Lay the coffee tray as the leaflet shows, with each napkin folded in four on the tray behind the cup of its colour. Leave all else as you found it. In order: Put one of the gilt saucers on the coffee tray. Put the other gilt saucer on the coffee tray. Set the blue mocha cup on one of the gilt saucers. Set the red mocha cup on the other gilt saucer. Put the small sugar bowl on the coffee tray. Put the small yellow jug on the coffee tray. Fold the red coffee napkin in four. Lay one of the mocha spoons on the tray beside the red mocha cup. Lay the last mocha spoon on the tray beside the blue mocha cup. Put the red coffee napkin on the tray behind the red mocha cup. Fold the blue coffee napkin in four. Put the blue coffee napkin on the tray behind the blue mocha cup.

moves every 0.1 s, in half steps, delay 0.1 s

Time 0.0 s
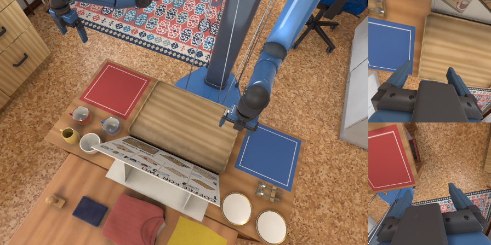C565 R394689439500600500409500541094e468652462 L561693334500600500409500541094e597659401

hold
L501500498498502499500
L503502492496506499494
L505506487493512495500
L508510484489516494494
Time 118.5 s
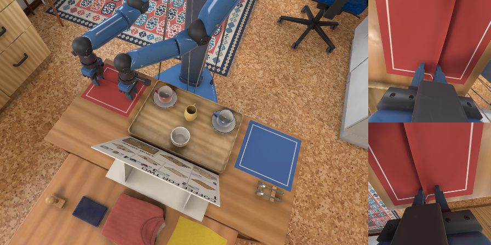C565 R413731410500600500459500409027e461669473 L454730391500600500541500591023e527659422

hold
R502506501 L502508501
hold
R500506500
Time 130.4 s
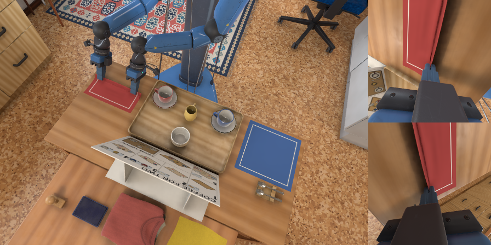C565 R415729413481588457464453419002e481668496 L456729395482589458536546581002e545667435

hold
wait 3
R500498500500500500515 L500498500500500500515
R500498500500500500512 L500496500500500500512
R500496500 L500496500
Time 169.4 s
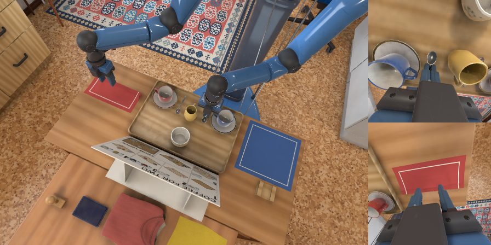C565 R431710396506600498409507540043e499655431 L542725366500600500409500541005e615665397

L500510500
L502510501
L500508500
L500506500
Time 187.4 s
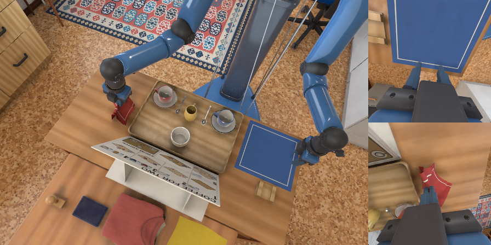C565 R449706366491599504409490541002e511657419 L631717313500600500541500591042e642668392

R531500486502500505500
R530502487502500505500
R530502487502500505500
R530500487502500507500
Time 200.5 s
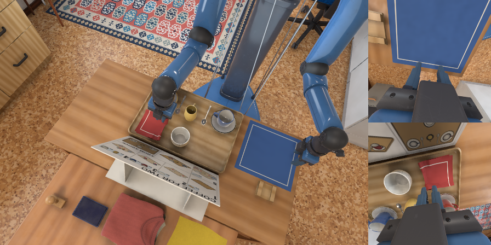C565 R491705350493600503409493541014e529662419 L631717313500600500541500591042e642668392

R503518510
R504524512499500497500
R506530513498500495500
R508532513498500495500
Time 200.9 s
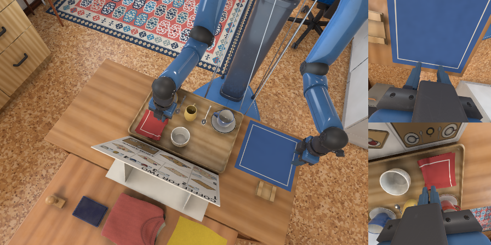C565 R492710352496600502409496541008e530663422 L631717313500600500541500591042e642668392

R505530515497502497500
R506528513497502497500
R505522510499500497500
R503518510499500497500
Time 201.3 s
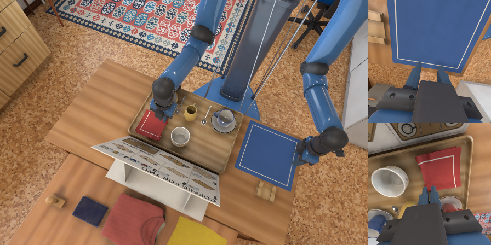C565 R493717355499600501409499542008e531665425 L631717313500600500541500591042e642668392

R502510505499500497500
hold
hold
R500500500
R500504500
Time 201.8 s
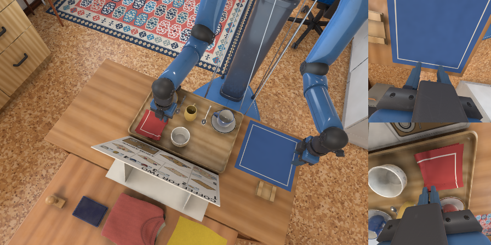C565 R493718356500600500409500542008e531665426 L631717313500600500541500591042e642668392

R500508500
R500510500
R499510502
R499510502
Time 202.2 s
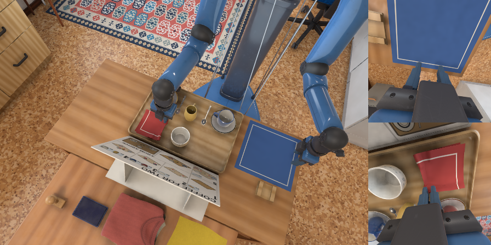C565 R493720356500600500409500542008e531665426 L631717313500600500541500591042e642668392

R501510503
R501510503
R501510503
R502510501
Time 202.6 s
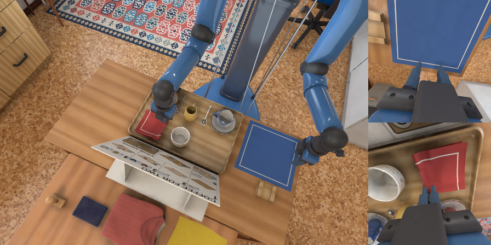C565 R493723356500600500409500542008e531665426 L631717313500600500541500591042e642668392

R502512501
R501512503
R501510503
R501510503
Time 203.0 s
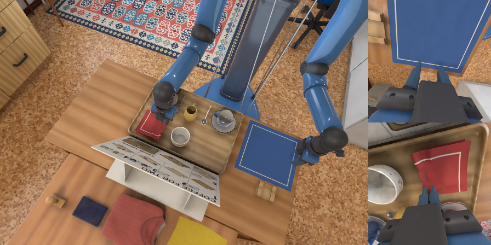C565 R493725356500600500409500542008e532665427 L631717313500600500541500591042e642668392

R501510503
R499508502
R500508500
R502506501
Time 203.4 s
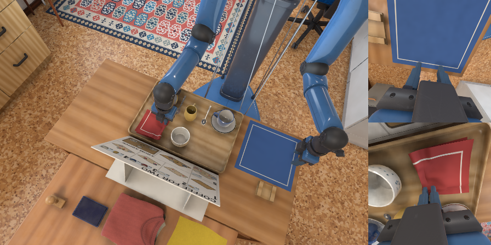C565 R494727357500600500409500542008e532665427 L631717313500600500541500591042e642668392

R502504501
R501504503
R501504503
R499504502
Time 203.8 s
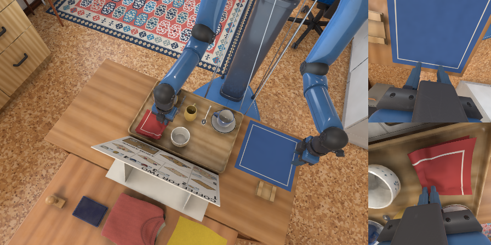C565 R494728357500600500409500542008e532665427 L631717313500600500541500591042e642668392

hold
R500502500
hold
hold
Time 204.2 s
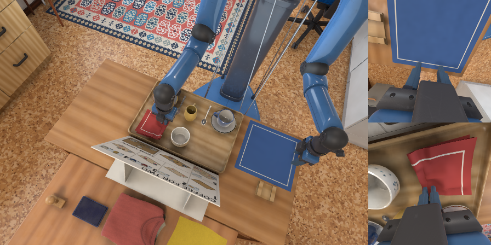C565 R494729357500600500409500542008e532665427 L631717313500600500541500591042e642668392

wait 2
R500494500
R500486500
R500476500
R501468498
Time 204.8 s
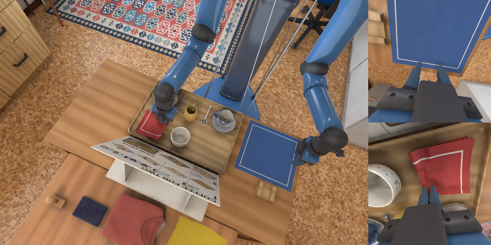C565 R494726357500600500409500542008e532666427 L631717313500600500541500591042e642668392

R498460495
R496454492
R493452489
R492454487
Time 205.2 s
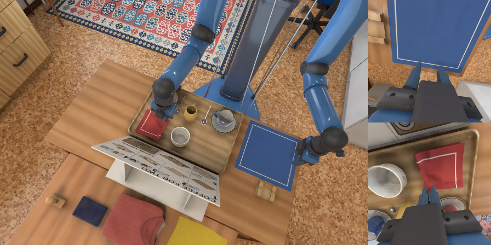C565 R493716355500600500409500542008e531665426 L631717313500600500541500591042e642668392

R494456487
R495462490
R495468490
R496474492
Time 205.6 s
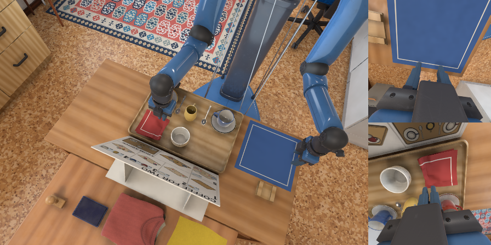C565 R492708353500600500409500542008e529663422 L631717313500600500541500591042e642668392

R498480495
R499486497
R499494497
hold
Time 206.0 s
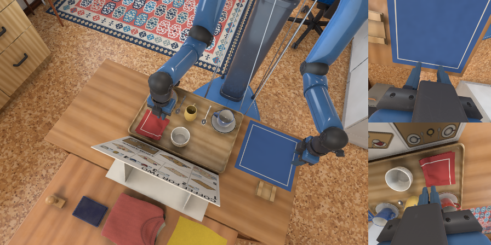C565 R491705352500600500409500542008e528663421 L631717313500600500541500591042e642668392

hold
hold
R510498497500494500530 L500502500500500500496
R519498494499488502500
R531498492497484503500 L500502500
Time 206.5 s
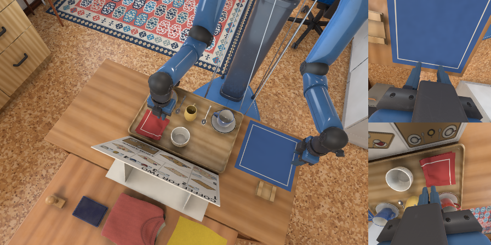C565 R493705351500600500408500539008e529663421 L631717313500600500541500591042e642668392

R538496488497480503500 L502504501500500500506
R548496485497474503500 L501506503
R557496484496470505500 L499506502
R559496483494470504500 L500506500
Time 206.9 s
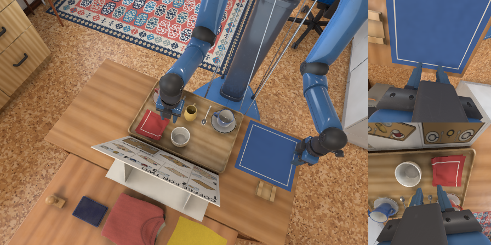C565 R502704348497600497402498522038e534664422 L631718313500600500541500591038e642668392

R560496481495470502500 L500506500
R560496481497468503500 L500504500
R562498482497468503500 L500504500
R564498482497468503500 L500506500
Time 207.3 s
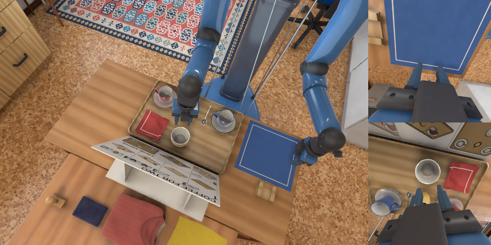C565 R515703344495600493400495498038e538665423 L631719313500600500541500591038e642668392

R566498481497468503500 L500506500
R570500483497468503500 L500506500
R571502485499468502500 L500506500
R573504486502470501500 L500506500
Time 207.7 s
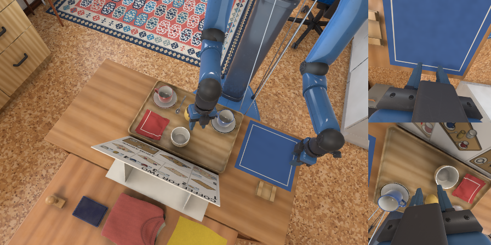C565 R531703340494599490404492474038e543665423 L631721313500600500541500591038e642669392

R573506486502470501500 L500506500
R575508487502468501500 L500506500
R577510487502468501500 L500506500
R579510488502468501500 L500506500
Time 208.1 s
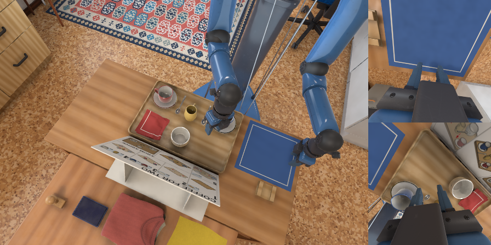C565 R547705337496599490413491451038e547664420 L631722313500600500541500591038e642669392

R581510489504468499500 L500506500
R581512489504468499500 L500506500
R580512490504468499500 L500506500
R580510490504468499500 L500506500
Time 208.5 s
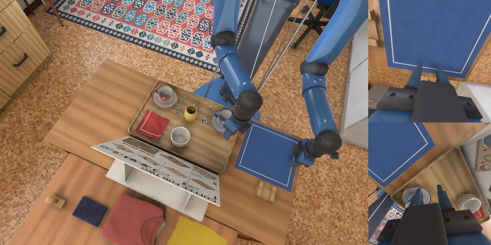C565 R565708334497600493428493431038e553662415 L631724313500600500541500591038e642669392

R580512490504468499500 L500506500
R578520490506470500500 L500506500
R574528490504470499500 L500506500
R555544494504476499500 L500506500
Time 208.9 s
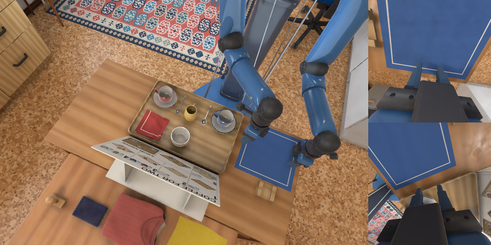C565 R582712331498600497446496416038e560658409 L631725313500600500541500591038e642669392

R532558499504484499500 L500506500
R516556502503490499500
R508544501501492498500 L499502502
R504532501501494498500 L499502502
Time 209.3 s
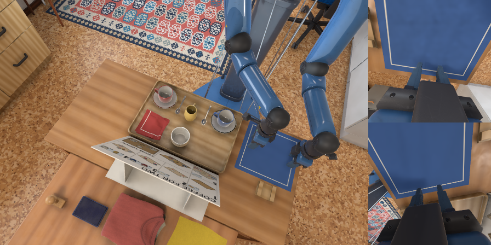C565 R589723331499600499457499410038e563655406 L631727313500600500541500591038e642669392

R504520501 L500502500
R502510501
hold
hold
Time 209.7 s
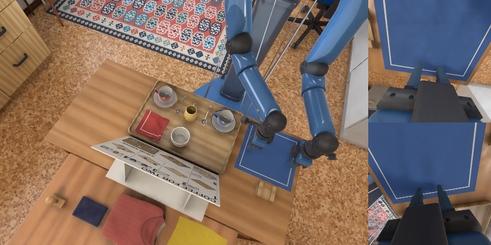C565 R590727331499600500459499409038e563655405 L631727313500600500541500591038e642669392

hold
R500500500
R500502500 L500502500
R500504500 L500506500
R500506500 L500506500
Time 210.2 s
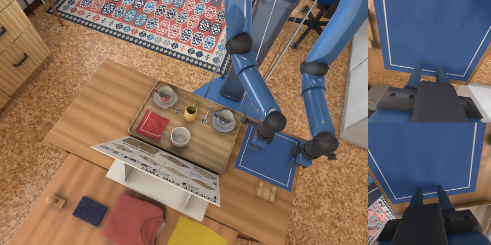C565 R590728331499600499459499409038e563655405 L631728313500600500541500591038e642669392

R500508500 L499506502
R500506500 L499508502
R498506499501500498500 L500508500
R498506499 L500504500
